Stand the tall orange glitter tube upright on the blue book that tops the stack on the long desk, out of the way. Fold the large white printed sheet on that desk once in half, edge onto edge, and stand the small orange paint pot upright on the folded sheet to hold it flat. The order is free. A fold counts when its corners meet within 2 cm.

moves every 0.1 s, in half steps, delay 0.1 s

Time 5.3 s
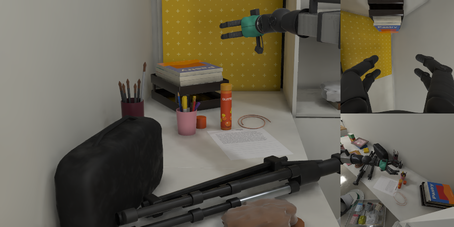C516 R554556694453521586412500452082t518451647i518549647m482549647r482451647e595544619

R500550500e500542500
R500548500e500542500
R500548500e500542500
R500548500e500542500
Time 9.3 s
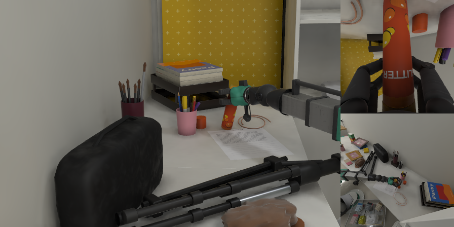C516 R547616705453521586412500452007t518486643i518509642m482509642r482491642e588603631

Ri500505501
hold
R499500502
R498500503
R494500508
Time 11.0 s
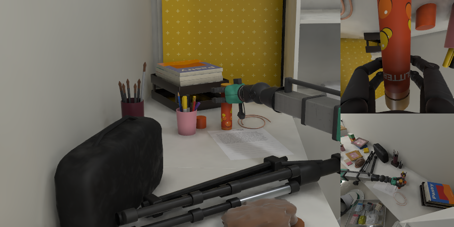C516 R543616713453521586412500452028t518478647i518522647m482522646r482478646e584603638

hold
hold
hold
hold
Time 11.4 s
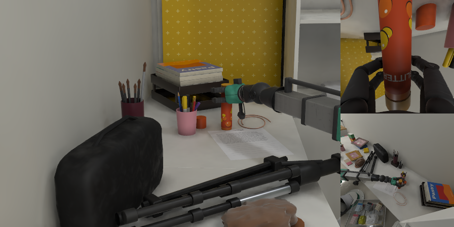C516 R543616713453521586412500452028t518478647i518522647m482522646r482478646e584603638

hold
hold
hold
hold
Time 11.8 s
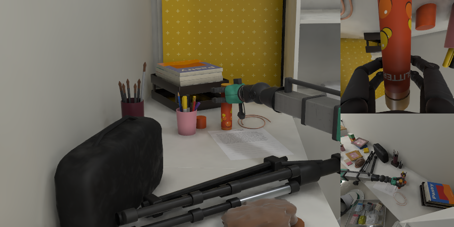C516 R543616713453521586412500452028t518478647i518522647m482522646r482478646e584603638

hold
R500502500
R500512500e500512500
R500526500e500528500
R500534500e500534500
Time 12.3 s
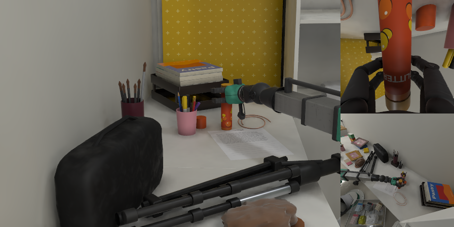C516 R543617713453521586412500452028t518478647i518522647m482522646r482478646e584604638

R500526500e500526500
hold
hold
Rt500498500i500502500m500502500r500498500
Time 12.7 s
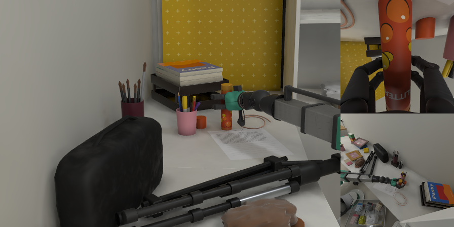C516 R543622713453521586412500452028t518478647i518522647m482522646r482478646e584610638

Rt500490500i500511500m500510500r500490500
Rt500488500i500512500m500512500r500488500
Rt500491500m500509500r500491500
hold
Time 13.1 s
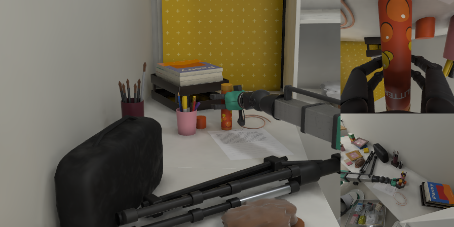C516 R543622713453521586412500452044t518470647i518530647m482530646r482470646e584609638

hold
hold
R499498497
R502496494503500499500
R505494489
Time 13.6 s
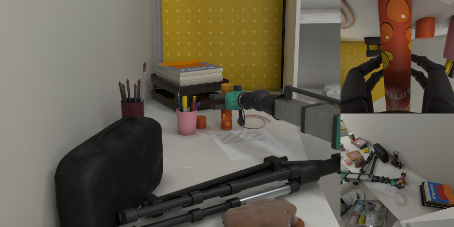C516 R543622713453521586412500452052t518466647i518534647m482534646r482466646e584609638

R508492484503500502500
R511488481505500503500
R513484477507500504500
R514484476507500504500
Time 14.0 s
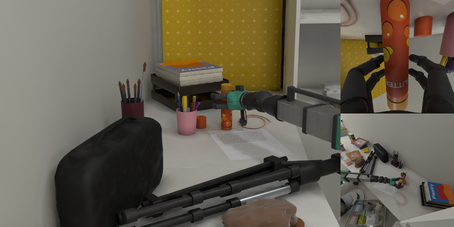C516 R545620709453517587412500452052t518466647i518534647m482534646r482466646e586609634

R514484476507500504500
R511486481506500502500
R507490486506500502500
R504494491
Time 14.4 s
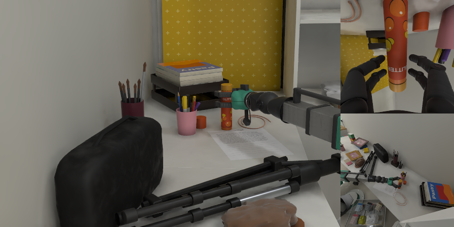C516 R548617704453512587412500452052t518466647i518534647m482534646r482466646e589609629

hold
hold
Rt500502500i500498500m500499500r500501500
Rt500510500i500490500m500490500r500510500
Rt500503500i500496500m500496500r500504500
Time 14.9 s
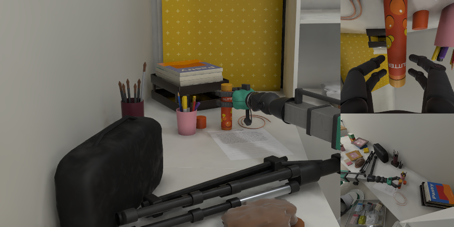C516 R548616703453510587412500452051t518466647i518534647m482533646r482466646e589609628

Rt500501500i500499500m500499500r500501500
Rt500505500i500495500m500495500r500505500
Rt500505500m500495500r500505500
Rt500506500
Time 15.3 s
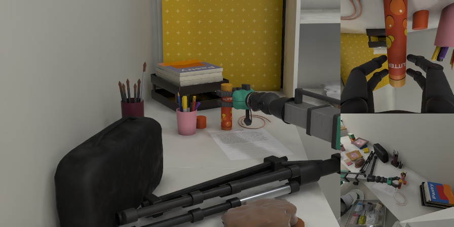C516 R548616703453510587412500452041t518472647i518528647m482528646r482472646e589609628

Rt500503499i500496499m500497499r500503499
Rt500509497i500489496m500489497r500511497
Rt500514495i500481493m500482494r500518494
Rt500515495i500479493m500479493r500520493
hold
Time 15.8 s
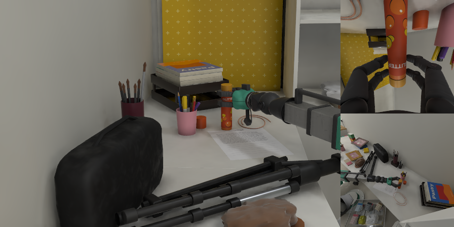C516 R548616703453510587412500452034t518475647i518525646m482525646r482475646e589609628

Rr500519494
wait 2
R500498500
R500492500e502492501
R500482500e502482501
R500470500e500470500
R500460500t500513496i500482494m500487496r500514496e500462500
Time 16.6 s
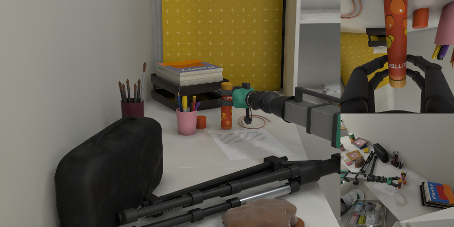C516 R548614703453510587412500452027t518479646i518521645m482517644r482483644e589608628

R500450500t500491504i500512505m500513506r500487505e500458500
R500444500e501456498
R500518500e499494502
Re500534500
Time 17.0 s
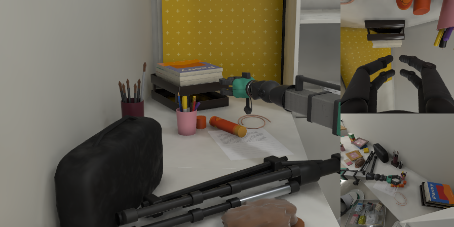C516 R548604703453509588412500452019t518481646i518516645m482517645r482483645e589598627

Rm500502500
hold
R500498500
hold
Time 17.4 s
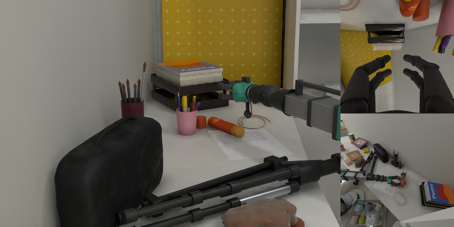C516 R548609703453510587412500452027t518478647i518521647m482522647r482478646e589603628

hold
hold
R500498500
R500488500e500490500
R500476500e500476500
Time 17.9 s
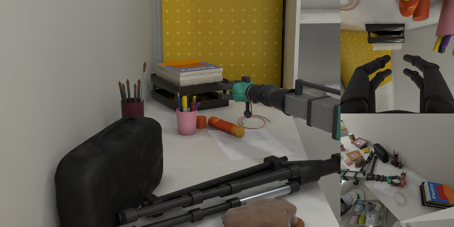C516 R548609703453510587412500452027t518478647i518521647m482522647r482478646e589603628

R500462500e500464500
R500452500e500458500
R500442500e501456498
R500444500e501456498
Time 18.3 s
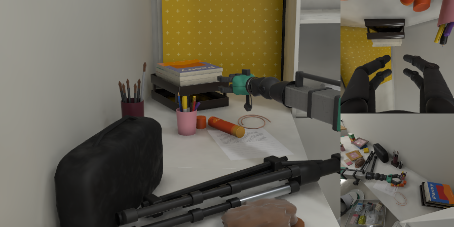C516 R548601703453510588412500452027t518478647i518521647m482522647r482478646e589595628

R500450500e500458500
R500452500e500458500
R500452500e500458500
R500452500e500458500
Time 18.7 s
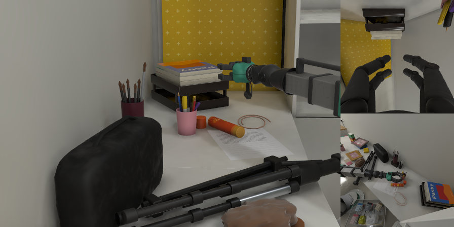C516 R548591703453509588412500452027t518478647i518521647m482522647r482478646e589585627

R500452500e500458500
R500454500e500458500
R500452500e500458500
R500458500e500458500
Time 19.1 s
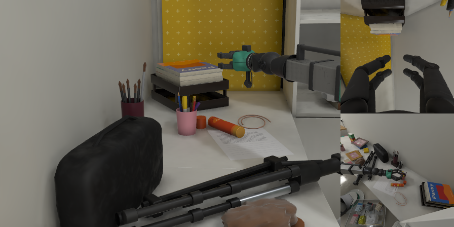C516 R548581703453509588412500452027t518478647i518521647m482522647r482478646e589575627

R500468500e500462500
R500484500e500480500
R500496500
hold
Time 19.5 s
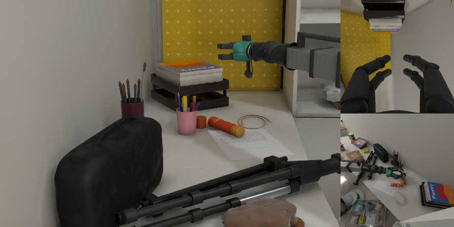C516 R548574703453511587412500452027t518478647i518521647m482522647r482478646e589568628

hold
hold
R499514497493500496500t500495500i500505500m500505500r500495500
R501532496486500493500t500487500i500514500m500513500r500487500
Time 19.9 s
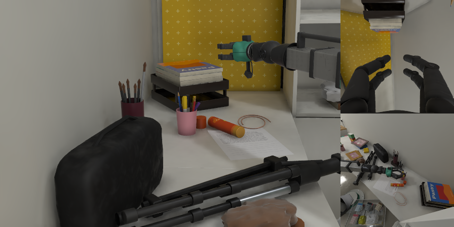C516 R548575703453511587412500452028t518478647i518522647m482522647r482478646e589568628

R500548493479498488500t500484500i500517500m500516500r500484500
R498562492472498484500
R498566492471500483500m500507500
R499566490471500483500
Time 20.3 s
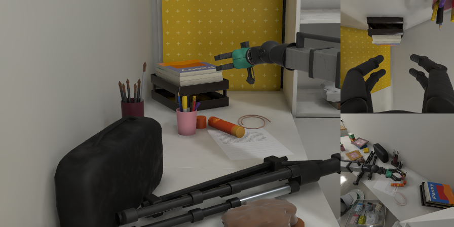C516 R548586701454530584413501452060t518462647i518538647m482537647r482463646e589568628

R501566491468498483500
R500564493468498483500
R498560492469498482500
R498558492469498482500
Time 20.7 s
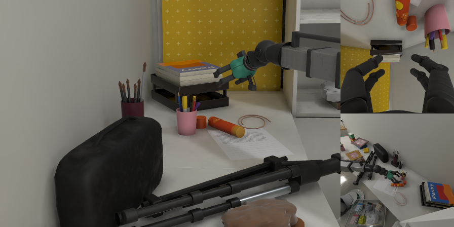C516 R548601699459554573413501451062t518461647i518539647m482539647r482462646e586568632

R498556492471500483500
R498554492471500483500
R498550492470498484500
R499544494470498484500
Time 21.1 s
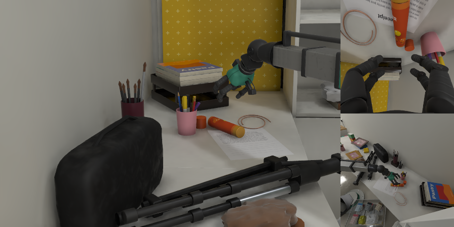C516 R548613697467574559414501450062t518461647i518539647m482539647r482462646e581568638

R499540494469500482500
R497538493469500482500
R500534493471498483500
R500530493471498483500
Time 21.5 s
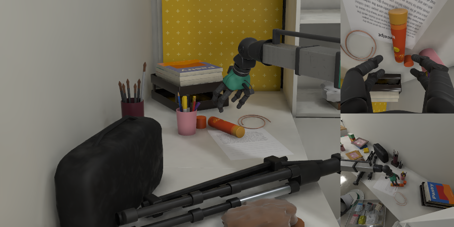C516 R548622695477589540414501449062t518461647i518539647m482539647r482462646e575568647

R497526493470500484500
R497520493470500484500
R499516494474498485500
R498510496477498487500
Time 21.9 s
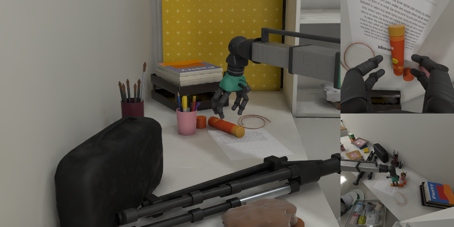C516 R548628692489598519415500448062t518461647i518539647m482539647r482462646e568568658

R499506497482500491500
R499502497490500493500
R498500499495500497500
R500500500
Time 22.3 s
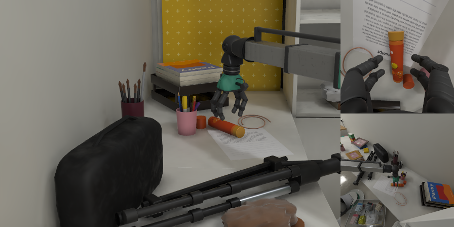C516 R548629691495600508415500448062t518461647i518539647m482539647r482462646e564568665

hold
hold
hold
R500510500e500510500
R500526500e498528499
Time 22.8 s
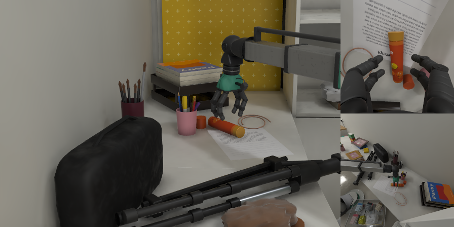C516 R548629691495600507415500448062t518461647i518539647m482539647r482462646e564568665

R499542502e499538502
R499548502e499544502
R500544500e500544500
R501534498e501534498
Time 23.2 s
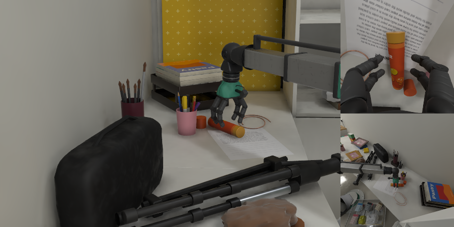C516 R548637692495600507415500448062t518461647i518539647m482539647r482462646e563575666

hold
hold
hold
hold
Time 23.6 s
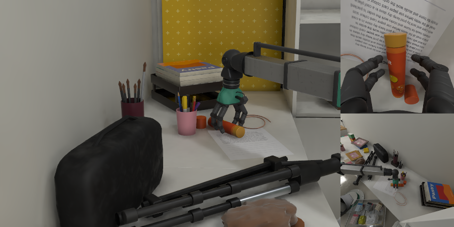C516 R548641691495600507415500448062t518461647i518539647m482539647r482462646e564580665

hold
Rt500509500i500492500m500492500r500508500
Rt500512500i500488500m500488500r500512500
Rt500512500i500488500m500488500r500512500
Rt500506500i500489500m500489500r500511500
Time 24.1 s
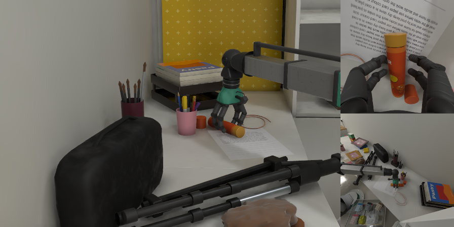C516 R548641691495600507415500448044t518471647i518531647m482531647r482469646e564580665

Rt500501500i500495500m500494500r500505500
Rt500502500i500499500m500499500r500500501
Rt500513496i500485495m500484495r500515495
Rt500524491i500469487m500469487r500531487
Rt500531486i500460480m500459479r500541479
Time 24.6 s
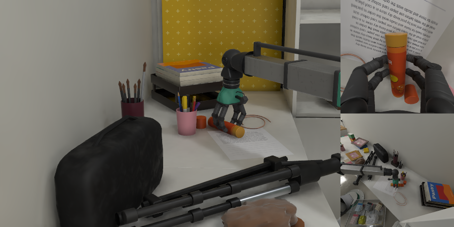C516 R548641691495600507415500448034t518475647i518525646m482525647r482475646e564580665

Rt500529487m500460480r500538481
Rt500527488i500461481m500461481
Ri500462481r500536482
Ri500462482
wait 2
R500496500
R500482500e499482502
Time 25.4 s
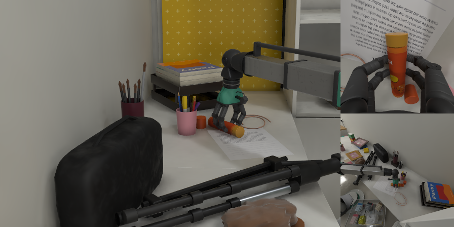C516 R548641691495600507415500448033t518476646i518525646m482525646r482476646e564580665

R500466500e499466502
R500456500e500458500
R500458500e500458500
R500470500e500470500
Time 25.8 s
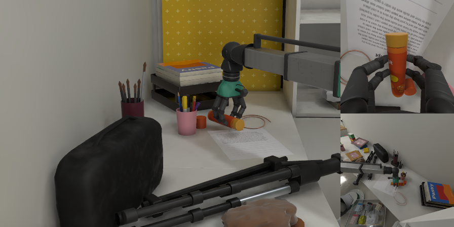C516 R548633691495600507415500448033t518476646i518525646m482525646r482476646e564573665

hold
hold
hold
R502498501503506502500
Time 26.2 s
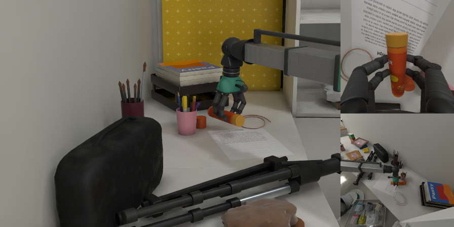C516 R548631691495600507415500448033t518476646i518525646m482525646r482476646e564570665

R503498502506514506500
R505498503506524509500
R504496505508532510500
R506494506509534511500
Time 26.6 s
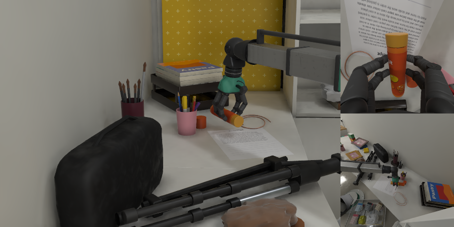C516 R549630692492599512408497460033t519476646i518525646m482525646r482476646e566570664

R507494504510532514500
R506494506510532514500
R506492506509534516500
R504490508509532516500
